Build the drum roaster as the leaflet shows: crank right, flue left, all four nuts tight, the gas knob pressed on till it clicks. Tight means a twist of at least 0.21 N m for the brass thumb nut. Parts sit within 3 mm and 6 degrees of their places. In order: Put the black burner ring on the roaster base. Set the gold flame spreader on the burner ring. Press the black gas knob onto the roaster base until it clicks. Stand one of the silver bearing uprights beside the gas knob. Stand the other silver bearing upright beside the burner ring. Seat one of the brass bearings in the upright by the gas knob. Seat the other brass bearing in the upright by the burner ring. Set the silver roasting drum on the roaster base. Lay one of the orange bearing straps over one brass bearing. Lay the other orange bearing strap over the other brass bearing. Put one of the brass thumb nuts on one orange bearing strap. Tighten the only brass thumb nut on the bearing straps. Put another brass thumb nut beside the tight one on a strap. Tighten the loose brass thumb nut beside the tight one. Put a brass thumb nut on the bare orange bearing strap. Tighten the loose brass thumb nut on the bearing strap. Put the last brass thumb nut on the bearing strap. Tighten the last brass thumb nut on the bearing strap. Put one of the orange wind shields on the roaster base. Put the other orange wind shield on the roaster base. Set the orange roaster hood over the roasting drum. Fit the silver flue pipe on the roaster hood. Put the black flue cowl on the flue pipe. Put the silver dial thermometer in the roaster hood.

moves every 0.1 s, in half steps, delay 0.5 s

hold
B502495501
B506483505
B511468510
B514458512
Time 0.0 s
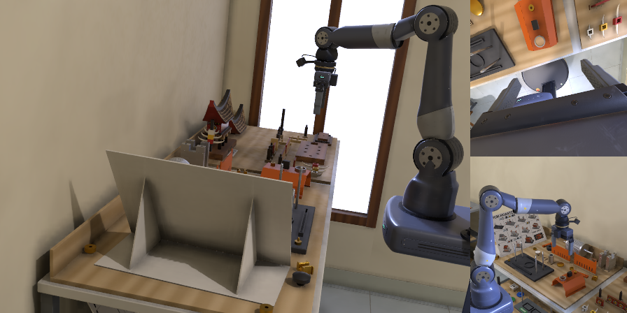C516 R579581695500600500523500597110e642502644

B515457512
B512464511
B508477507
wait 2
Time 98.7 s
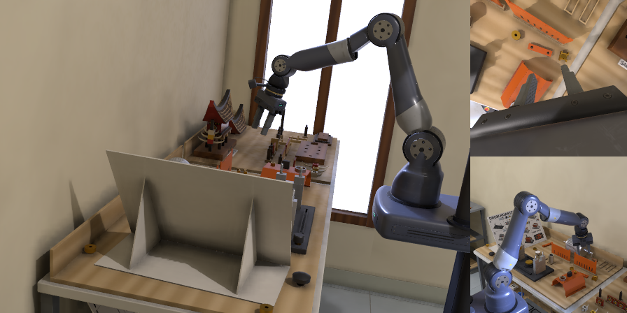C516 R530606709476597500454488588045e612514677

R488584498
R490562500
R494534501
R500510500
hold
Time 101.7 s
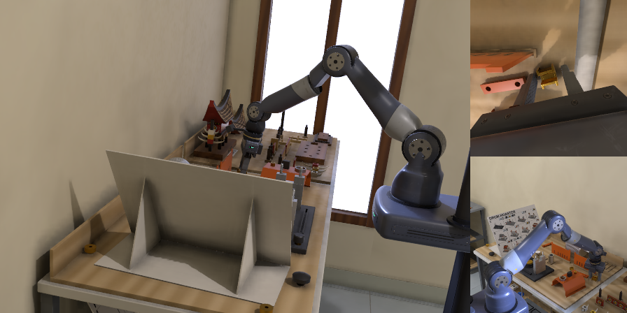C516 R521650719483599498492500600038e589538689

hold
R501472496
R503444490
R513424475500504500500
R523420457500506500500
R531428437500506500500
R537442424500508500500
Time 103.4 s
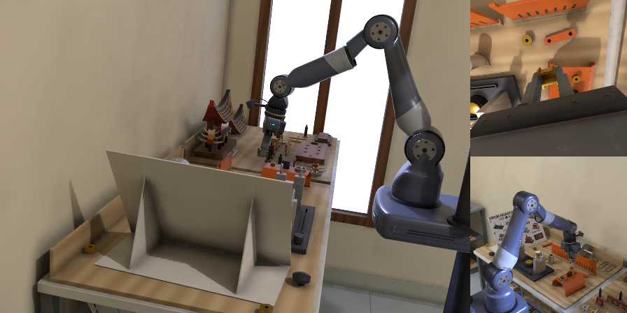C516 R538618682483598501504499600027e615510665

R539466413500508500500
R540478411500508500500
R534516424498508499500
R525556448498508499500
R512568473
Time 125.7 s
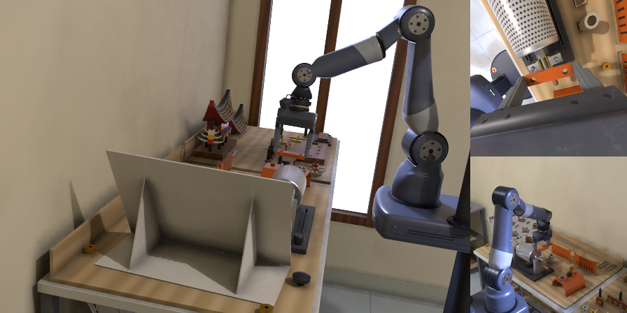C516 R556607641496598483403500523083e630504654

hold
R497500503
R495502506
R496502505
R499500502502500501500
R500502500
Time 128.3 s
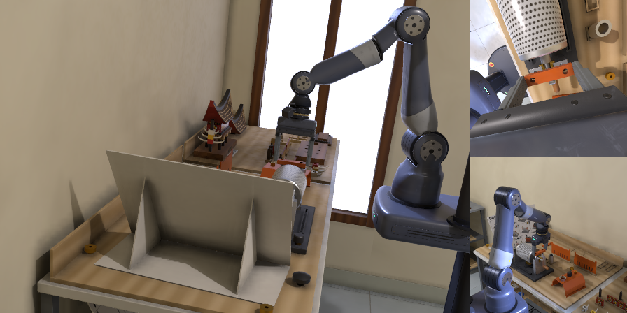C516 R556612641497598483402500519083e627505654

R506502502
R503500505
R499500504
R497500503
R497500500500500500500
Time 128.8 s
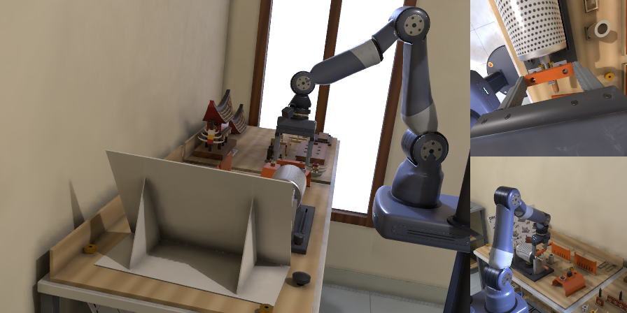C516 R555612640497599483402500518083e627505654

R498500499
R500500500
R500500503
R500504503
R500508503
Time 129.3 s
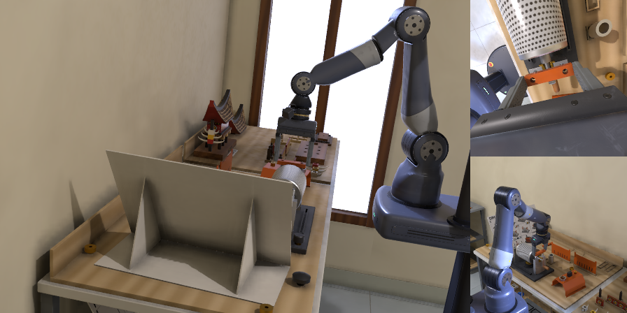C516 R556612641497599483402500518083e626505654

R500510503
R500510503
R500512503
R499512502
R499510502
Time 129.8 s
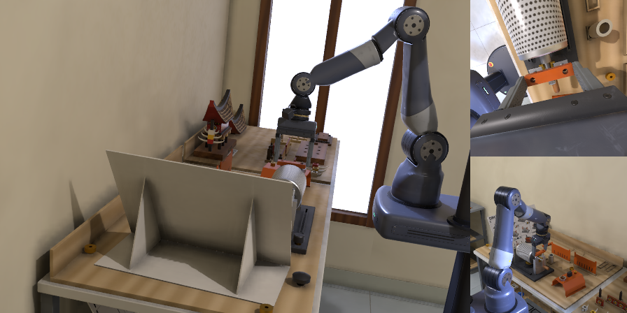C516 R556613641497599483402500518083e626505654

R499510502
R499514502
R499500502
hold
hold
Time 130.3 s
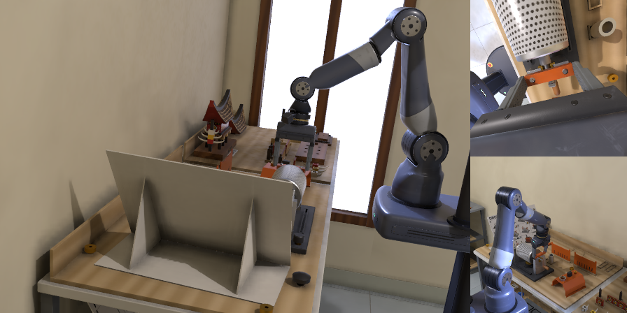C516 R556616641497598483402500518083e624505654

hold
hold
hold
R502490501
R502478501
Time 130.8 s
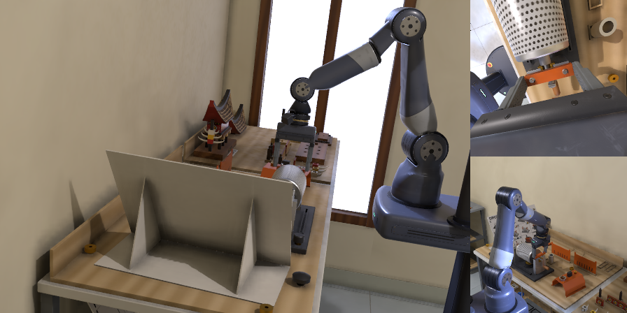C516 R556616641497598483402500518083e624506654

R502470501
R500470500
R500482500
R502494501
hold
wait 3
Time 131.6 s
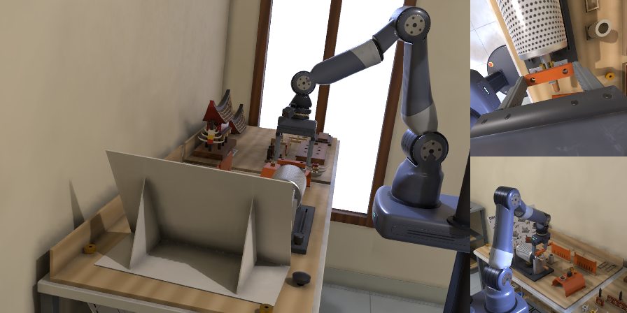C516 R555610641497599483402500518083e628504654

hold
R499500502
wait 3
R503500500
R506500499
R504502501
R502504501
R502506501
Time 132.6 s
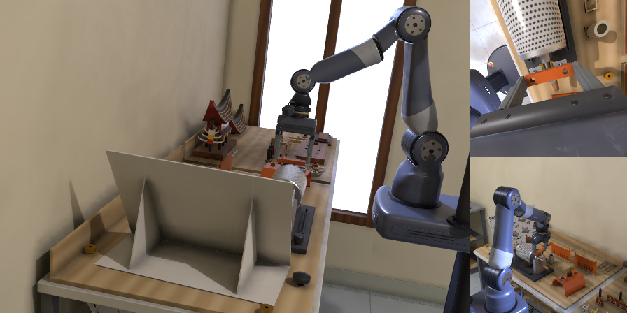C516 R555610641497599483402500518083e627504654

R502508501
R502510501
R500510500
R502510501
R502510501
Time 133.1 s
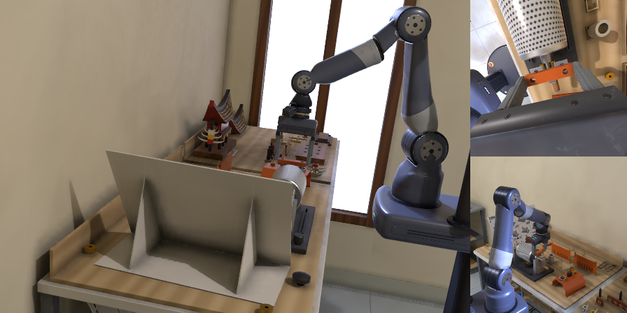C516 R556611641497599483402500518083e627504654

R500510503
R499510502
R500506503
R500504503
hold
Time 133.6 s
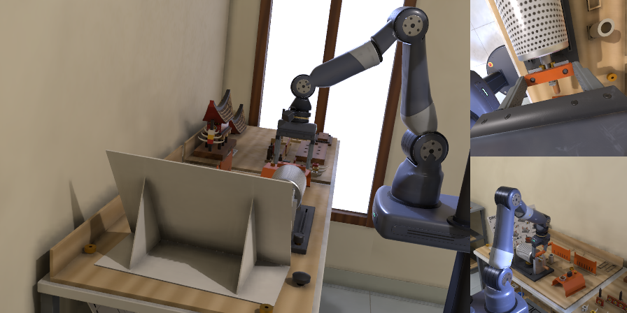C516 R556615641497599483402500518083e625505654

R497502500
R498502499
R501502498
R503504500
R503504503
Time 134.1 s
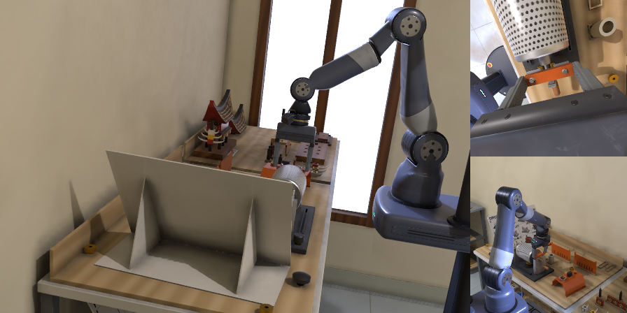C516 R556616641497598483402500518083e624505654

R503506503
R502508501
R500512500
R500518500
R500500500
hold
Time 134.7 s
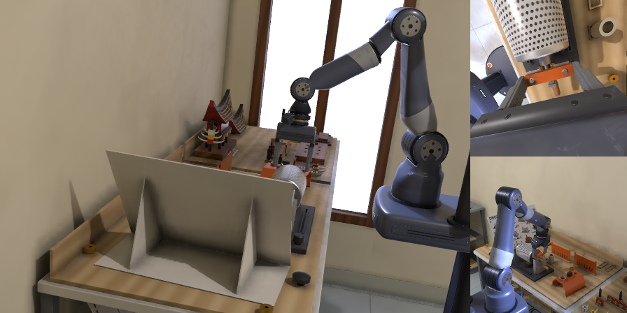C516 R556616641497598483402500518083e624505654

hold
hold
hold
hold
R502500501
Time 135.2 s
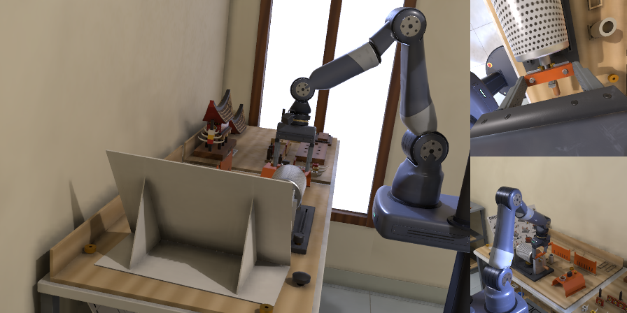C516 R556616641497599483402500518083e624506654

R503500500
R504500501
R505502504
hold
R499500502
R498500499
R503500497
R508500496
R507498504
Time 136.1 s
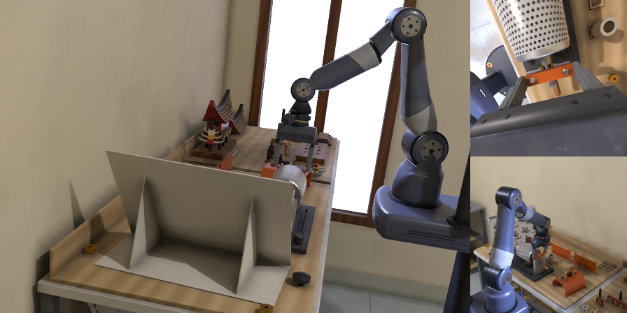C516 R556616641497598483402500518083e624505654

R506498508
R502500507
R497500503
R498500499
R501500496
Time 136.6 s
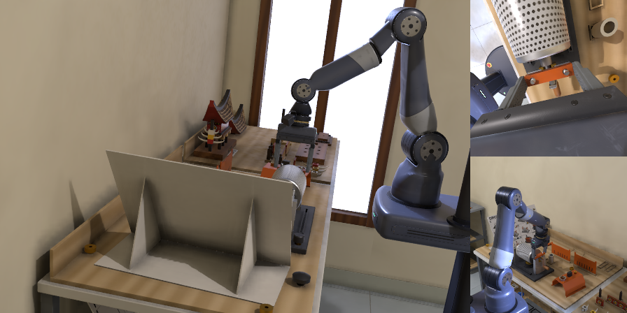C516 R556617640496599483402499518083e625505653

R504500498
R505500504
R503504503
R502508501
R502510501
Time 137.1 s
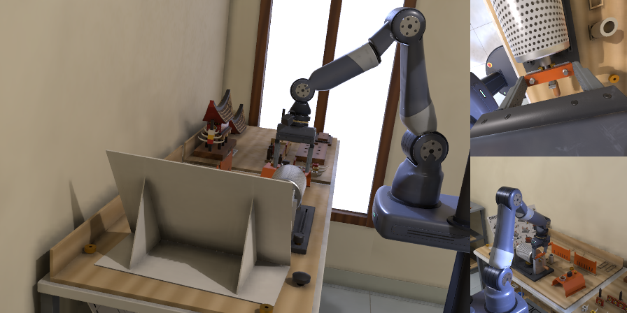C516 R556617640497599483402500518083e624506653

R502508501
R502504501
hold
hold
R502500501500500500514
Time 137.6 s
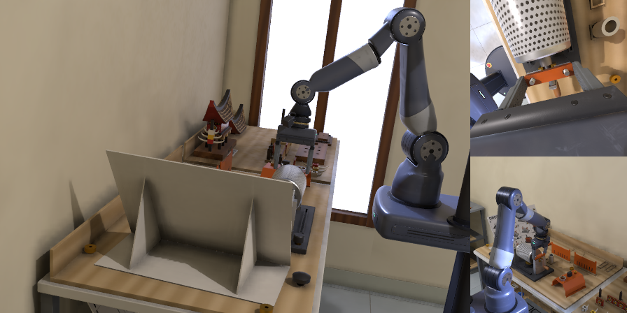C516 R556619641497599483402500518083e623506653

R502500501500500500509
hold
hold
hold
hold
R500470503
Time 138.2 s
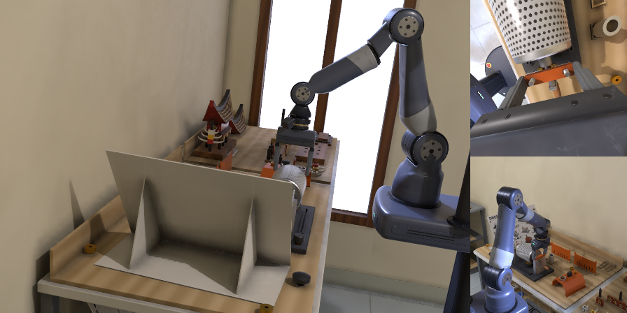C516 R556619641497598483402500518089e623506653

R501442506
R501422506
R500416503
R501412498
R501410498
R502408501
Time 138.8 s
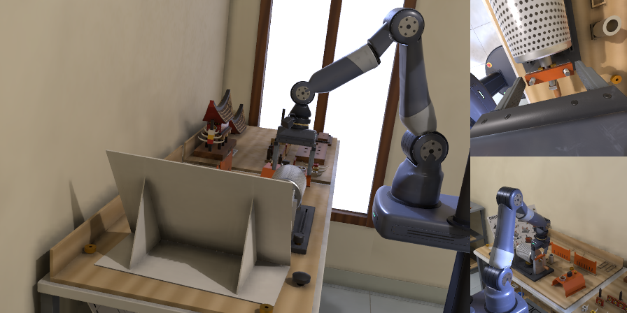C516 R556615641497598483402500518092e627505654

R502412504
R502422504
R503440503
R502466501
R502488501
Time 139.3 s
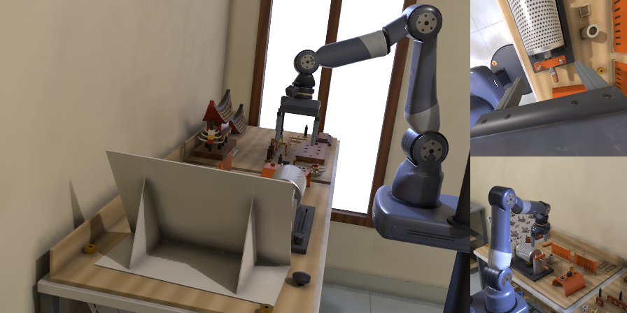C516 R556591641497599483402500518092e638502654

hold
hold
B500501500
B500506500
B500512500
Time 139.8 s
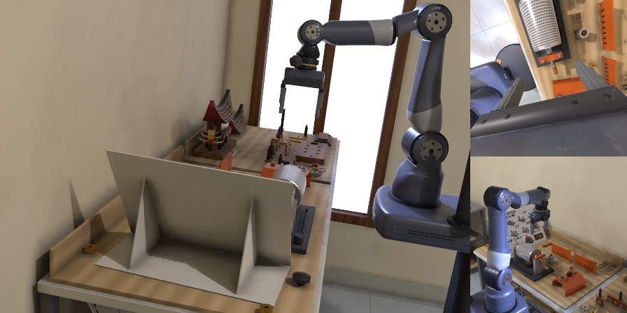C516 R556575642497599483402500518092e641501654

R500500497 B500518500
B500524500
B500531500
B500536501
B500541501
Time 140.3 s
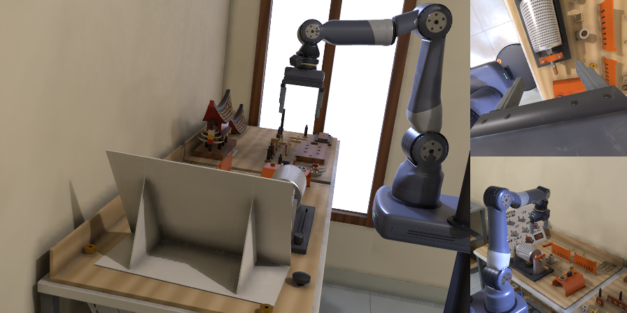C516 R556576639497598483402500518092e641501652

B500546500
B500551500
B499556501
B499559501
B500563500
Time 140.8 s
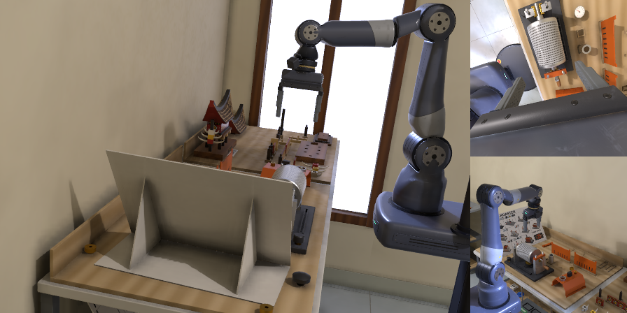C516 R553576622497598483402500518092e638501635

B500566500
B500569501
B500570501
B500571500
B500572500
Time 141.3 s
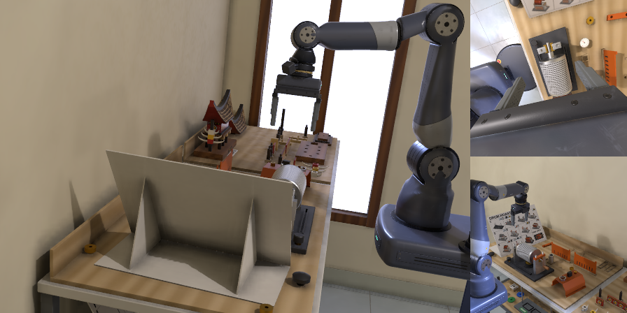C516 R547576591497598483402500518092e632501604

B499573501
B499572501
B500571500
B500570500
B500569501
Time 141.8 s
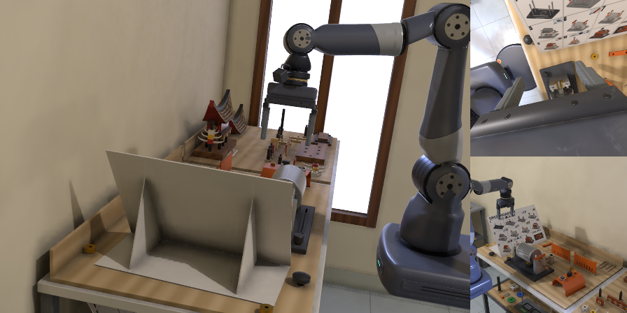C516 R540576553497598483402500518092e625501566

B500566501
B500563501
B499560500
B499556500
B500552500
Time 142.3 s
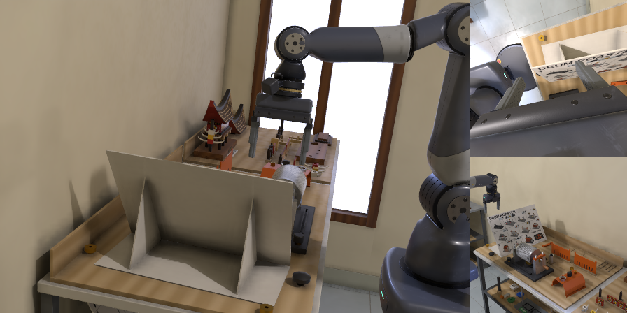C516 R534576514497599483402500517092e619501527

B500546501
B500542501
B500537500
B500531500
B500524500
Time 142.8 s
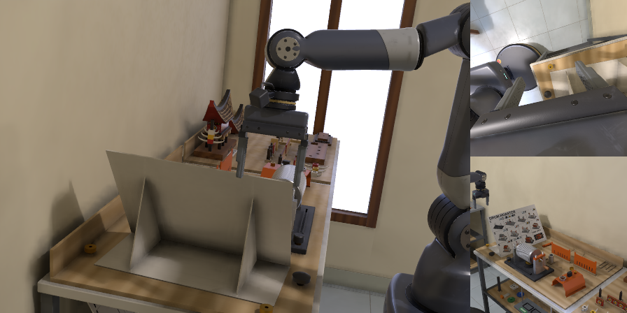C516 R528576482497599483402500517092e613501496

B500519500
B500513500
B500506500
hold
hold
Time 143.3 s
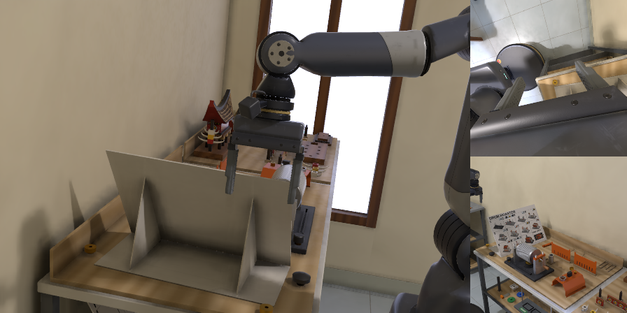C516 R525576463497599483401500517092e610501477

hold
R500496503500500500460
R501476514500502500460
R500456528500508500460
R492464556502520501460
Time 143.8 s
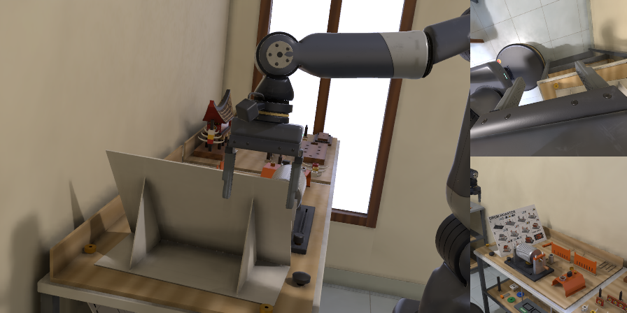C516 R524576460497599483402500517092e609501474

R486486582504530501465
R482502600506534502500
R479510607505536504500
R479514607503536503500
R480516608503536503500
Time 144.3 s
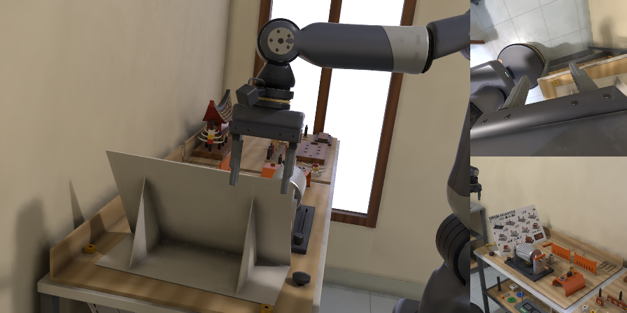C516 R523569467495599484403499525063e610501475

R479514607503536505500
R477514609503538505500
R477516606503536505500
R475516609502536507500
R475516609501536506500
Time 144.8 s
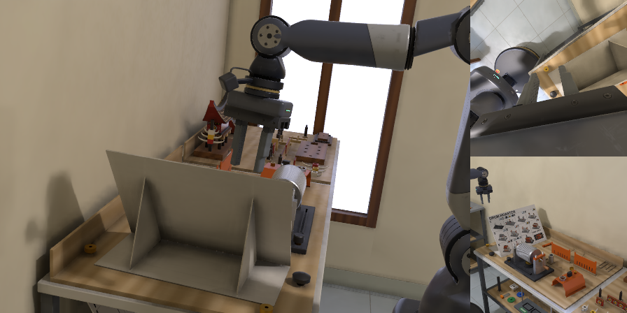C516 R518572495489599490417496555037e606502479

R474516606501536506500
R474516606499534507500
R476514605499534507500
R476514607499536507500
R477514609500536510500
